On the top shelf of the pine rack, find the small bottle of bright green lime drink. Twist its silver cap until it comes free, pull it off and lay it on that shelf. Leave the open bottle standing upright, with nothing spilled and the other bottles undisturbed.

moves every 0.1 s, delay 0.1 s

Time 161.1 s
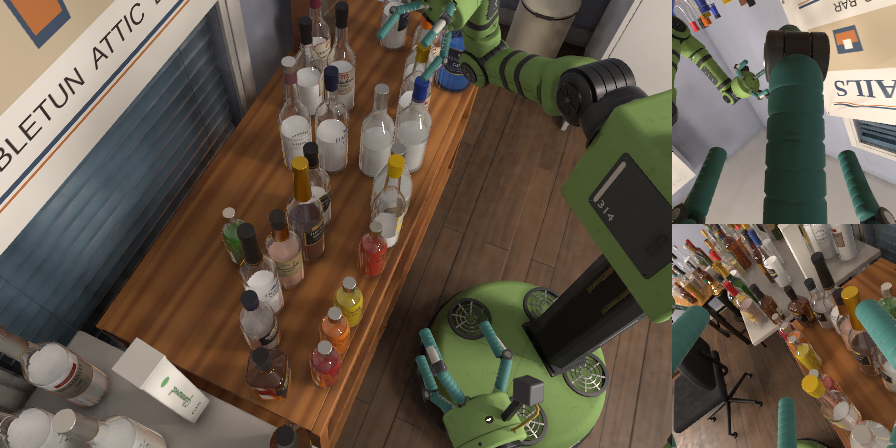C560 R528645411440529425421495561102e579696463 L535664302469507595405507468102e609702253

hold
R500498500 L500497500
R500491500e500491500 L500491500e500491500
R500482500e500482500 L500482500e500482500
R500473500e499473501 L500474500e500474500
R501468500e498468502 L501469500e498471499
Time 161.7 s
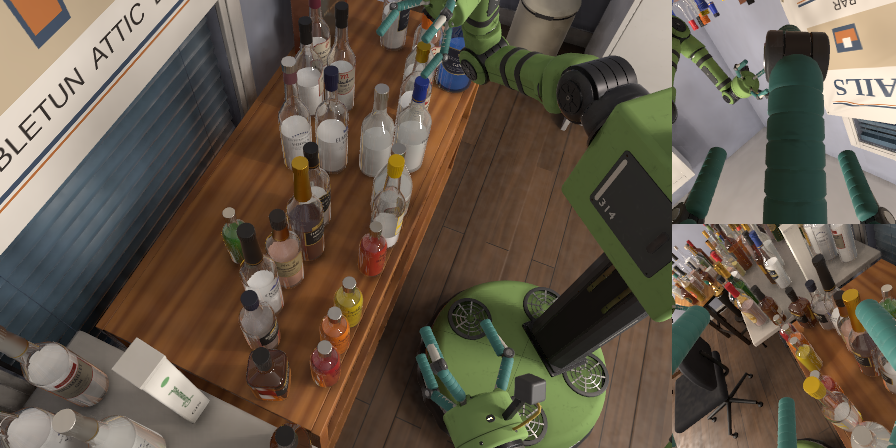C560 R528642411440529425421495561102e578693463 L535661302469507595405507468102e609699253

R500469500e499469502 L500469500e498472499
R500473500e500473501 L500473500e499473500
R499475500e500475500 L500474500e500474500
R500477500e501477499 L500477500e501476500
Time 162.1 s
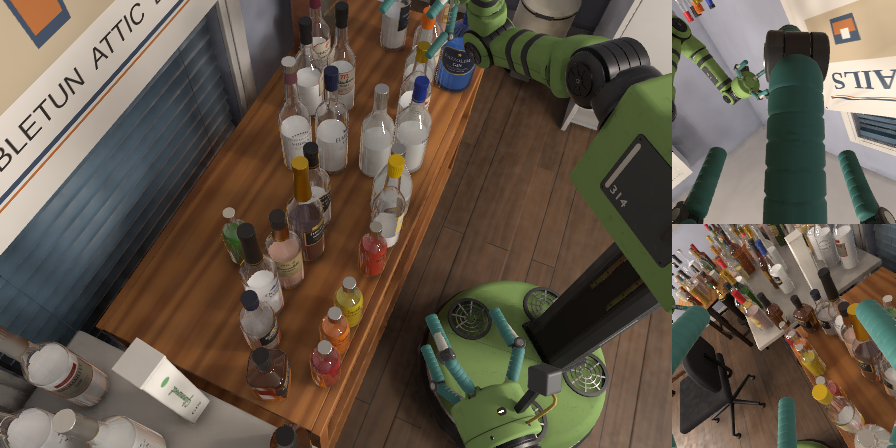C560 R528631411440529425421495561102e578680464 L535650302469507595405507468102e608687253

R500483500e502483497 L500482500e503479501
hold
L500498500
hold
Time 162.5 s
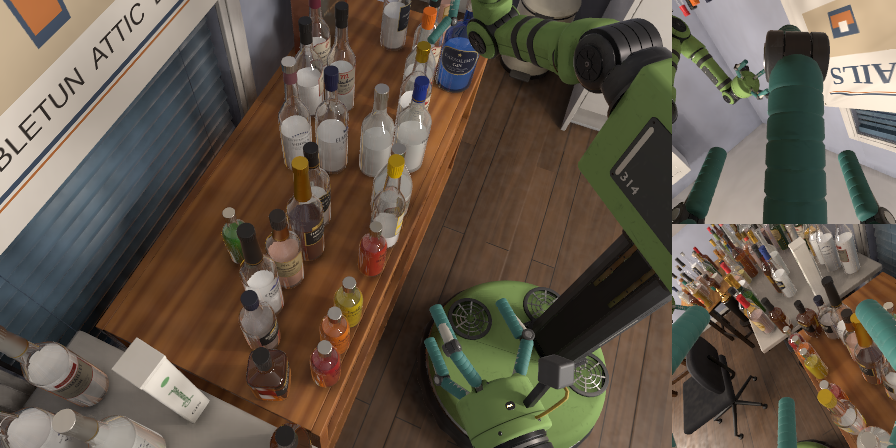C560 R528625411440529425421495561102e579676463 L535644302469507595405507468102e609682253

hold
R500499500
hold
R498500500
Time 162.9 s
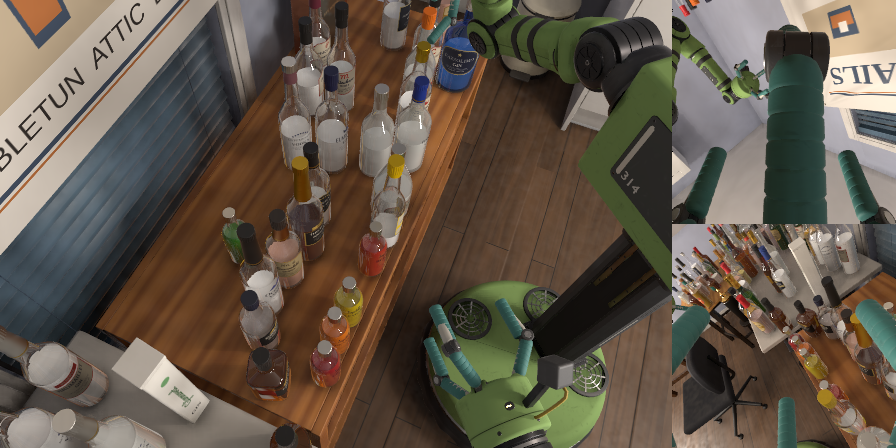C560 R528625411440529425421495561102e579676463 L535645302469507595405507468102e609682253

R491503500
R479507501500500499497
R464512501
R451516502500501498500
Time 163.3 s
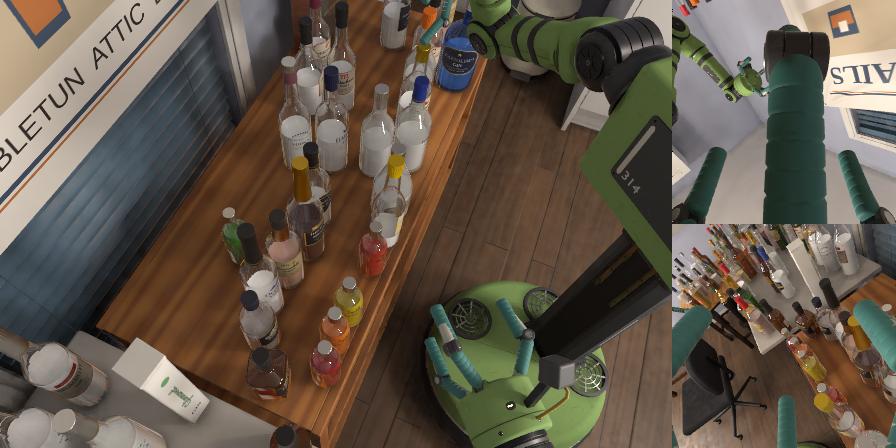C560 R524627411440529425421496561099e578676463 L535644302469507595405507468102e609682253

R442519503500501498500
R437521503500501498500
R435522503500502498500
R434522503500502498497
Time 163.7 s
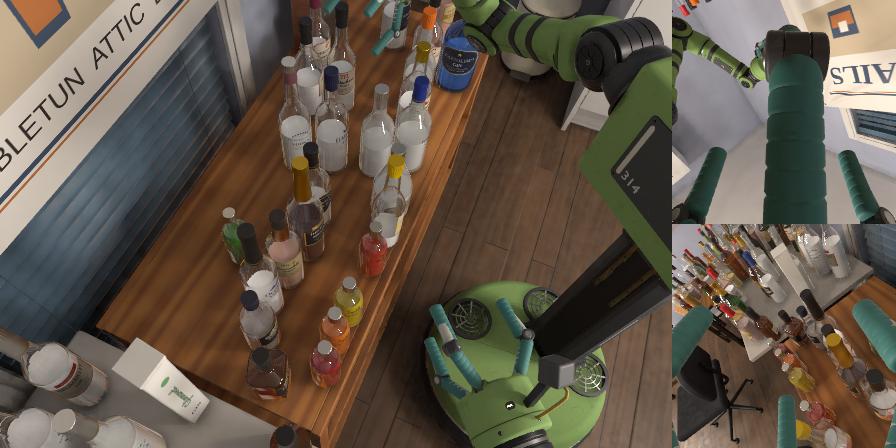C560 R504633411441531425421498561099e576674463 L535644302469507595405507468102e609682253

R435522503500502498500
R435521503500502498500
R435521503501502498500
R434521504500502498500e466479487
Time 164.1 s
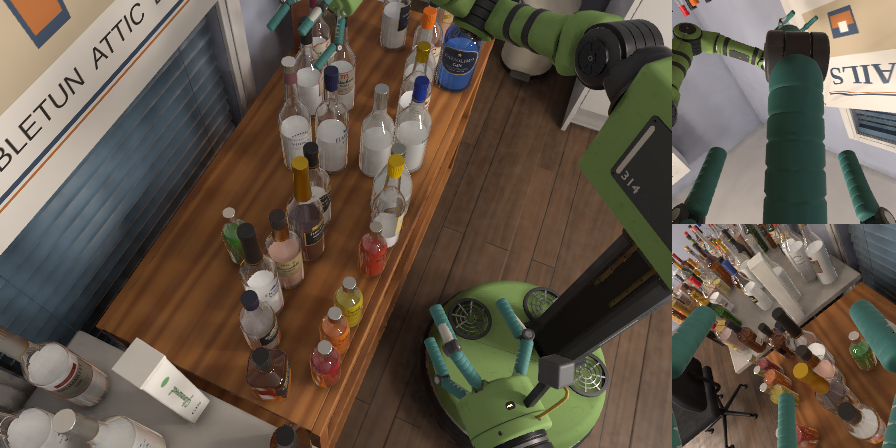C560 R481641412442533426422500562096e570667464 L535644302469507595405507468102e609682253

R434521505500502498500e459487475
R435522504500502498497e453492464
R439523501500502497500
R447528495501503495493
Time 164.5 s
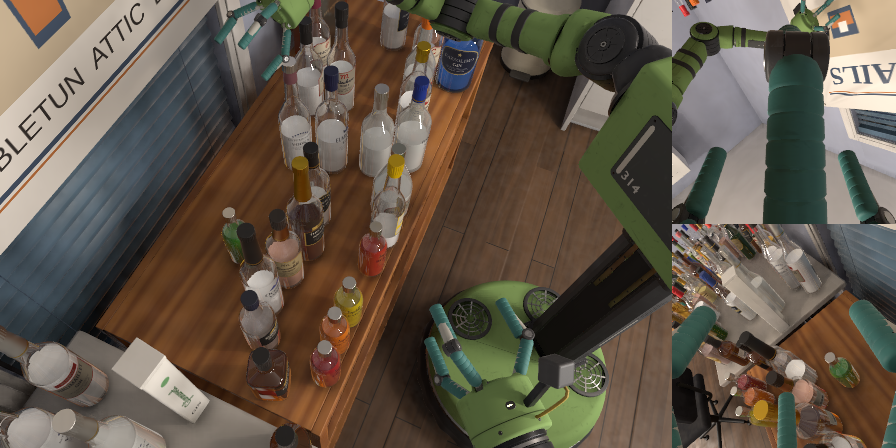C560 R459649413442535427422503563093e556661456 L535644302469507595405507468102e609682253

R461536488501505492500
R477545482502506488494
R491554478502508485500
R500559475501509483494
